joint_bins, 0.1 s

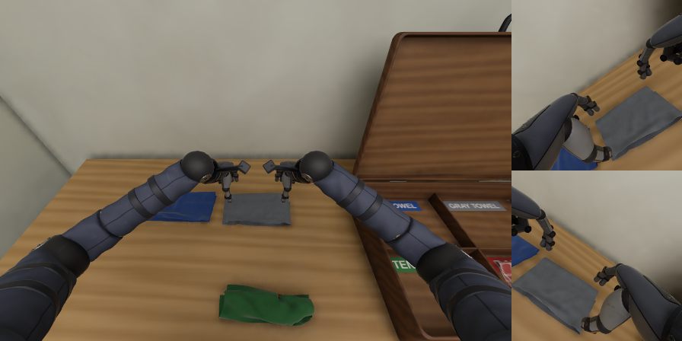R joints 44 28 -50 104 30 -79 51, 570 -85 166, -2 15 -99, 100 7 -1, 71, tips 15 4 124, 23 90 126, 6 90 125, -10 40 66, -21 39 60. L joints 47 30 -55 103 32 -77 54, 569 78 166, -2 -15 -99, -100 9 1, 70, tips 15 -4 124, 24 -89 125, 6 -89 125, -9 -40 66, -21 -39 60. Torso joints 774. Base. Head 0 45. Camera 131 0 688, 71 0 -71, 0 -100 0

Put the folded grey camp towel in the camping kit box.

128 125 127 118 126 134 126 197 128 128 128 128 128 128 128 128 128 128 128 128 128 128 128 128 125 127 118 127 134 125 195 128 128 128 128 128 128 128 128 128 128 128 128 128 128 128 128 128 128 128 128 128
